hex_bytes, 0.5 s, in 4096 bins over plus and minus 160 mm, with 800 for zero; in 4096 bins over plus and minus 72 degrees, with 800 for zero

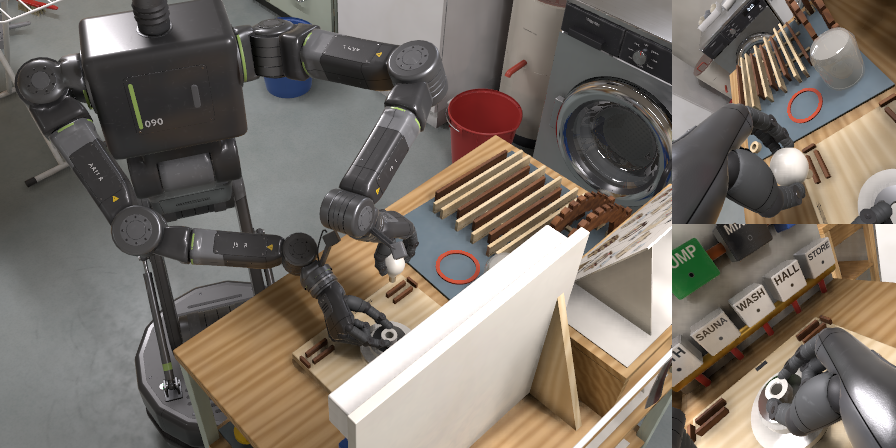R 63 1188 846, 88 45 -15, -17 0 -99, 12, tips 15 29 124, 15 66 125, 7 45 63, -10 43 56, -22 42 50. L 83 1105 951, -1 100 1, -73 0 -68, 38, tips 15 -19 124, 24 -72 126, 6 -73 125, -10 -42 56, -22 -42 51. Base. Camera 2107, -2 72 69, 100 2 0

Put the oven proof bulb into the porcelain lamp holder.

800800800800800800FFF800800800800800800800800800800800800800800800AA3B4480B7FA80D602C25800800800800800800800800800800800800800800800800800800
